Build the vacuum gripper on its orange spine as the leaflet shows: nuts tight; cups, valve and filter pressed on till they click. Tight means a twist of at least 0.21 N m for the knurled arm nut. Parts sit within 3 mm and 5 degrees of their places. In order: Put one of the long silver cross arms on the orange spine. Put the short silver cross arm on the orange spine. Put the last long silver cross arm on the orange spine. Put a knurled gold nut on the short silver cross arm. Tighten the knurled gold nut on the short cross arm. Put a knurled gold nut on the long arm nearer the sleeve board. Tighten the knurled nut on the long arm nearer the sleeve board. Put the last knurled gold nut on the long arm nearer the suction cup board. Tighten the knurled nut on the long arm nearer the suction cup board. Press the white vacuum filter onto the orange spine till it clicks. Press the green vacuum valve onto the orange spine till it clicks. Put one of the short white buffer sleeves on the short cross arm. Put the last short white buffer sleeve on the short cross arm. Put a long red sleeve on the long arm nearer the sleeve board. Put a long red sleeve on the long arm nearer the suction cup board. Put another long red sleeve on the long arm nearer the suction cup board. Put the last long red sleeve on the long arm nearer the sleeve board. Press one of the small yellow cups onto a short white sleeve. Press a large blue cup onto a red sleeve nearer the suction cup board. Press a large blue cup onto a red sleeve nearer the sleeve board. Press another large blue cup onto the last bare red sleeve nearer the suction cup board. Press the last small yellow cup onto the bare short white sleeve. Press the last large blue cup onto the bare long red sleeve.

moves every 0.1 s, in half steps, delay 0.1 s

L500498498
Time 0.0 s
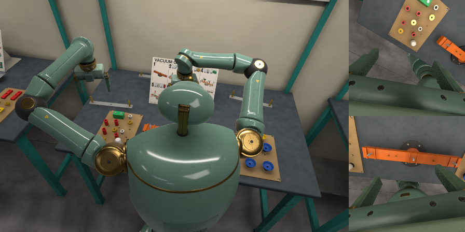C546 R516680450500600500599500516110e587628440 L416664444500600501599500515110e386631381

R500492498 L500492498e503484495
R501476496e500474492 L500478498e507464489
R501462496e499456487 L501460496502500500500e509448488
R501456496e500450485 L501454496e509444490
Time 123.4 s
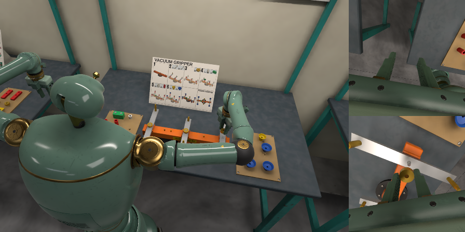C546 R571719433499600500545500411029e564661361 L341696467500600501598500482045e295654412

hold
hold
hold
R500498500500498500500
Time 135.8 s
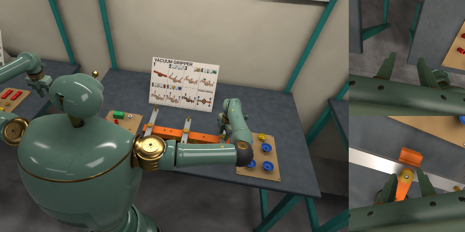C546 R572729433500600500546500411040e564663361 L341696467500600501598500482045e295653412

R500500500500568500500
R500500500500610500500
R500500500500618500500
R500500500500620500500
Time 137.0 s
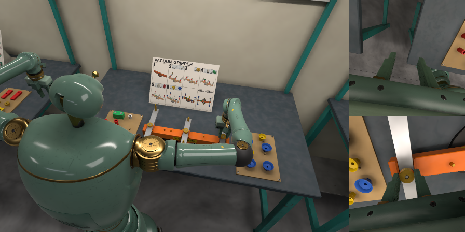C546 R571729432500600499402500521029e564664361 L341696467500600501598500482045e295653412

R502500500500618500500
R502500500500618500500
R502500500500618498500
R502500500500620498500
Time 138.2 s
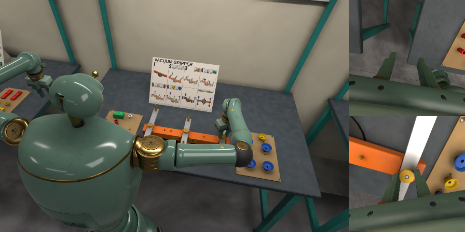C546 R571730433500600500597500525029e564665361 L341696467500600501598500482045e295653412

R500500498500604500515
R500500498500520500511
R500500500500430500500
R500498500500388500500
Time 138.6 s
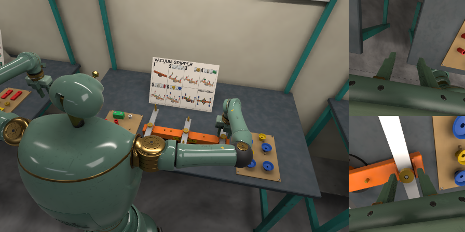C546 R572730433500600500599500486040e564665361 L341696467500600501598500482045e295653412

R500498500500382500500
R500500498500380500500e502492500
R500500498500382500500
R500498500500382500500
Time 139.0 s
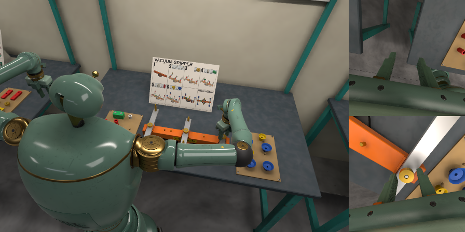C546 R572730433500600500573500568040e564664361 L341696467500600501598500482045e295653412

R498500500500382500500
R498498500500380500500
R500498498500380500500
R500500498500382500500
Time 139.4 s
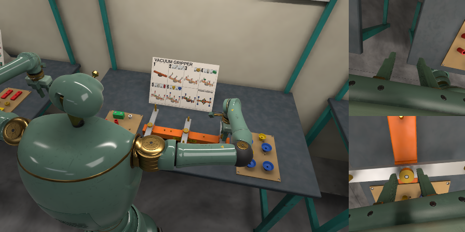C546 R572730433500600499481501598040e564664361 L341696467500600501598500482045e295653412

R500500500500384500500
R500500500500382500500
R500498500500382500500
R500498500502382500500
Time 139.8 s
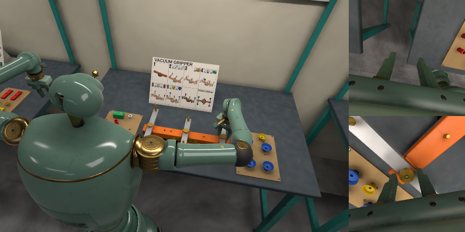C546 R572730433500600499418501557040e564664362 L341696467500600501598500482045e295653412

R500500500502382500500
R500500498500382500500
R500498498500382500500
R500498500500384500500e502496500
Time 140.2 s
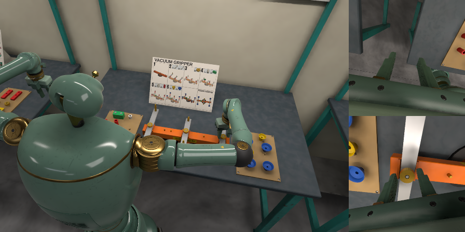C546 R572730433500600500404500471040e564664361 L341696467500600501598500482045e295653412

R498500500500382500500
R498500500500382500500
R500500498500380500500
R500498500500382500500
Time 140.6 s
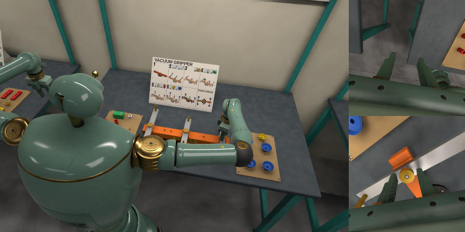C546 R571730433500600500462500408040e564664361 L341696467500600501598500482045e295653412

R500498500500382500500
R500500500500382500500
R500500500500390500500e501492502 Le500500498
R500500500498432500500
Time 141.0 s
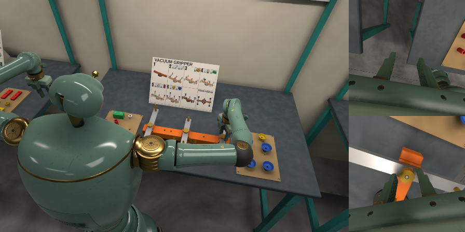C546 R572730433500600500547500412040e564664361 L341696467500600501598500482045e295653412

R500498500
hold
R500498498500500500500
hold
hold
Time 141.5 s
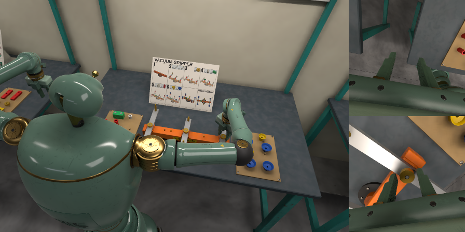C546 R572730433500600499564499423040e564663362 L341696467500600501598500482045e295653412

R500500500500550500481
R500500500500600500500
R500500500500616500500
R500500500500618500500
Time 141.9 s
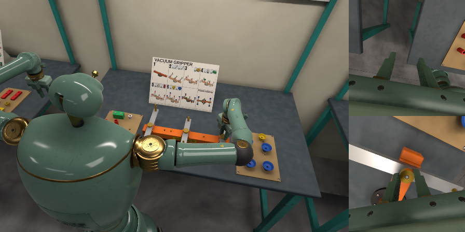C546 R572730433500600499532499405029e564663362 L341696467500600501598500482045e295653412

R500500500500620500500
R500500500500620498490
R500500500500620498500
R500500500500618500500
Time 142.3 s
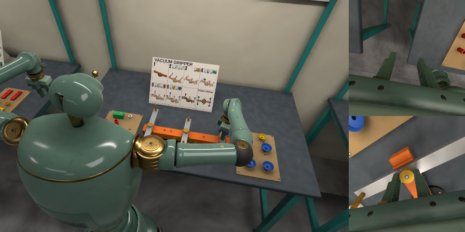C546 R572730433500600499447499415029e564664362 L341696467500600501598500482045e295653412

R500500500500618500500
R500500500500618498500
R500500500500618498500
R500500500500618498500
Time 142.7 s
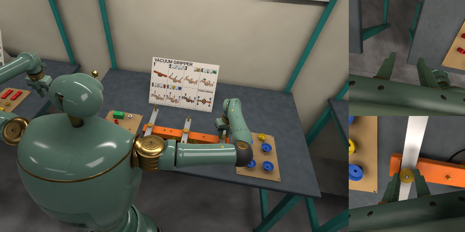C546 R571730432500600499401500488029e564664361 L341696467500600501598500482045e295653412

R502500500500618498500
R502500500500618498500
R502500500500620498500e502498500
R502500500500618498500
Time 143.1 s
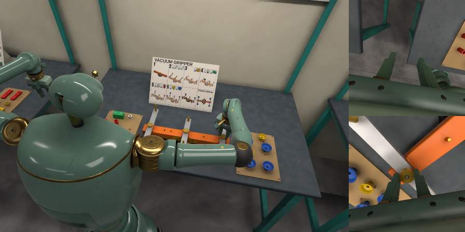C546 R571730433500600500429500570029e564665361 L341696467500600501598500482045e295653412

R502500500500620500500
R502500500500620500500
R502500500500618500500
R502500500500618500500
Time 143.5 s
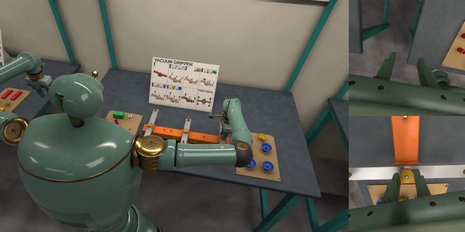C546 R571730433500600500509500600029e564664361 L341696467500600501598500482045e295653412

R502500499500618500500
R502500499500620500500e502496500
R502500499500620500500
R502500499500618500500
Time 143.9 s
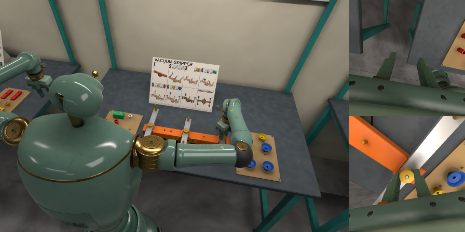C546 R571730433500600500583500555029e564664361 L341696467500600501598500482045e295653412

R500500498500618500500
R500500498500604500515
R500500498500520500512
R500500498500430500500
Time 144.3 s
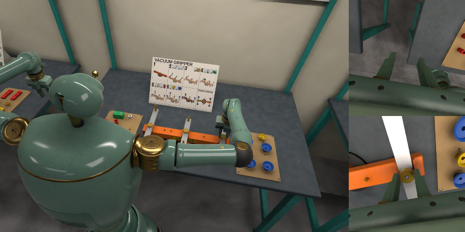C546 R571730433500600500597500474030e564665361 L341696467500600501598500482045e295653412

R500498500500390500500
R500498500498384500500
R500500500498382500500
R500500500500380500500
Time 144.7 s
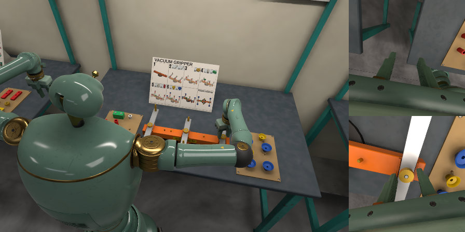C546 R572730433500600500592500539041e564665361 L341696467500600501598500482045e295653412

R498500500500382500500
R498498500500382500500e502494499
R500498500500384500500
R500498500500382500500
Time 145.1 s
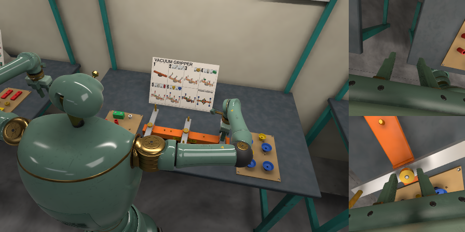C546 R571730433500600499527500596041e564664361 L341696467500600501598500482045e295653412

R500500498500382500500
R500500498500382500500
R500500498500382500500
R500500500500384500500
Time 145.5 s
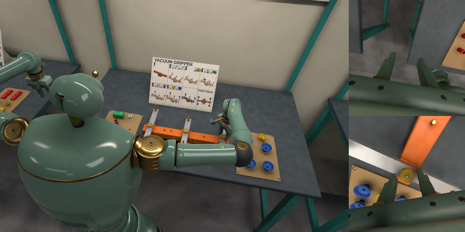C546 R572730433500600500442500582041e564664361 L341696467500600501598500482045e295653412

R500498500500382500500
R500498500500382500500
R500500498500384500500
R500500498500382500500
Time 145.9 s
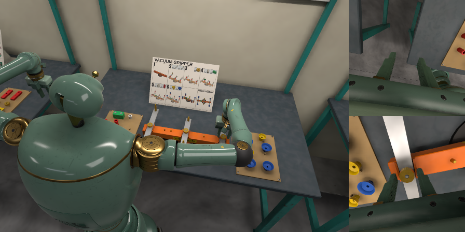C546 R572730433500600500400500507041e564664361 L341696467500600501598500482045e295653412

R500500500500382500500e502494500
R500498500500384500500
R500498500500384500500
R498500500500384500500
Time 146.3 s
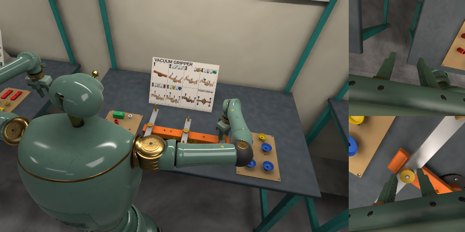C546 R572730433500600500432500427041e564664361 L341696467500600501598500482045e295653412

R498500500500382500500
R500498500500398500481
R500498498500480500500
R500500500500568500500
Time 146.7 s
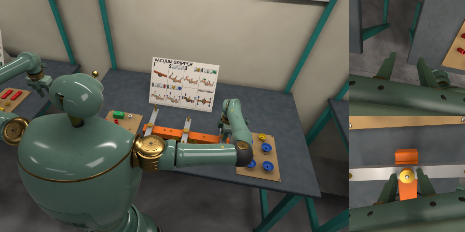C546 R571730433500600500508500400030e564664361 L341696467500600501598500482045e295653412

R500500500500610500500
R500500500500620500500
R500500500500618500490
R500500500500616500500e502496500
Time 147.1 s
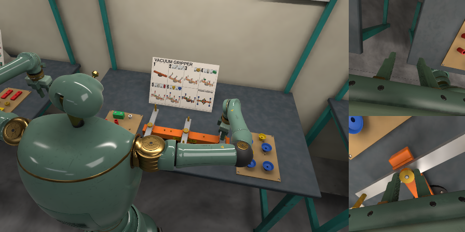C546 R571730433500600500444500417029e564664361 L341696467500600501598500482045e295653412

R500500500500618500500
R500500500500618500500
R500500500500616500500
R500500500500616500500
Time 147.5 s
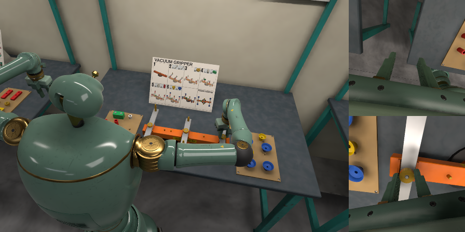C546 R571730433500600499400500491029e564664361 L341696467500600501598500482045e295653412

R500500500500618500500
R500500500500618500500
R500500500500618500500
R500500500500618500500
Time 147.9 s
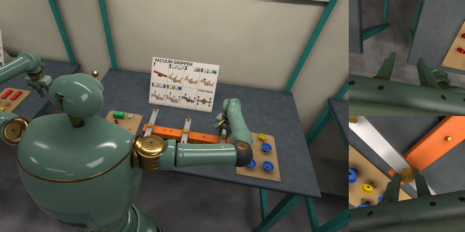C546 R571730433500600499429501571029e564664362 L341696467500600501598500482045e295653412

R500500500500618498500
R502500500500618498500
R502500500500618500500e502496499
R500500500502618500500
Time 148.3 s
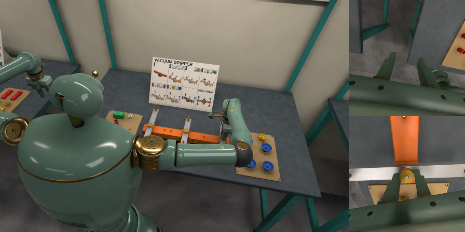C546 R571730433500600499511501599029e564665361 L341696467500600501598500482045e295653412

R500500500500618500500
R500500500500618500500
R500500500500620500500
R500500498500610500500
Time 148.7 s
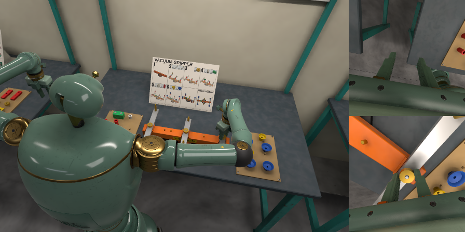C546 R571730433500600500584500555029e564665361 L341696467500600501598500482045e295654412

R500500498500572500500
R500500498500528500500
hold
hold
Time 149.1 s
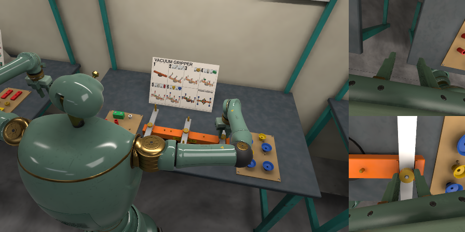C546 R571730433500600500600500505029e564665361 L341696467500600501598500482045e295654412

R500500500500530500500
R500500500500554500500
R500500500500540500500
hold
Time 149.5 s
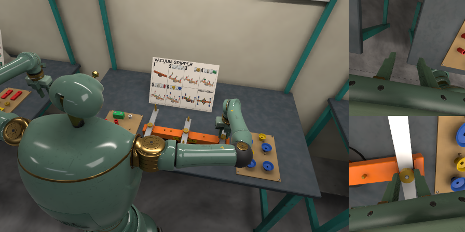C546 R571730433500600500599500486029e564665361 L341696467500600501598500482045e295654412

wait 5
R500500500
hold
hold
R500500500500516500500
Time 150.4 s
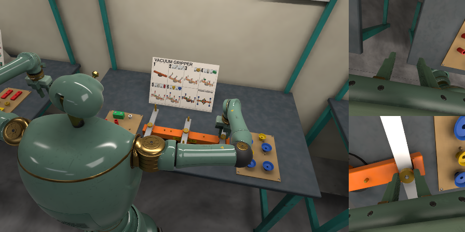C546 R571730433500600499598500480029e564665361 L341696467500600501598500482045e295654412

R500500500500528500500
R500500500500524500500
hold
hold
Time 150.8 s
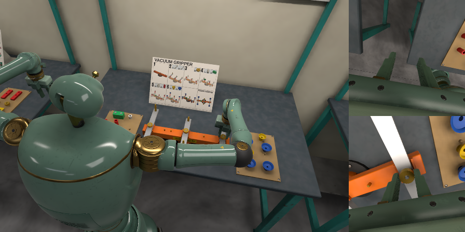C546 R571730433500600499594500467029e564665362 L341696467500600501598500482045e295654412

R500500500500502500515
hold
hold
hold
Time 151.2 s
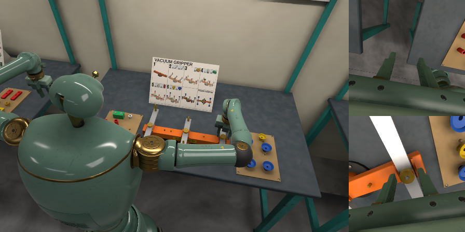C546 R572730433500600499594500466044e564665362 L341696467500600501598500482045e295654412

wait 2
R490470498500496500500
R478440498500490500500
R449434499500478500500
R421444500500466500500
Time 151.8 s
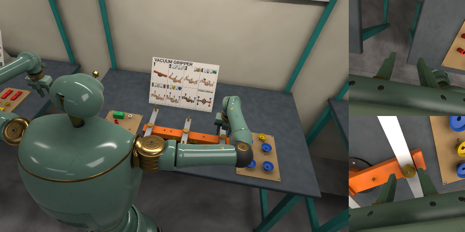C546 R569724433500600500595500470044e564664361 L341696467500600501598500482045e295654412

R402462502500458500500
R392478501500454500503
R390492501500454502500
R389500498498452501500
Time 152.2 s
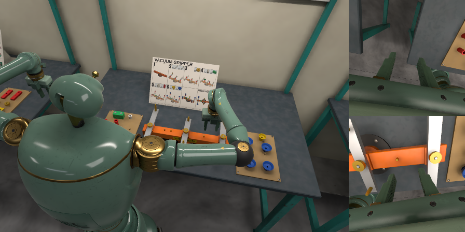C546 R550715433501600500600499498047e564663362 L341696467500600501598500482045e295654412

R386504500498452501500
R388504500500452502500e492498554
R388504500500452502500e491496560
R388504500500452502500
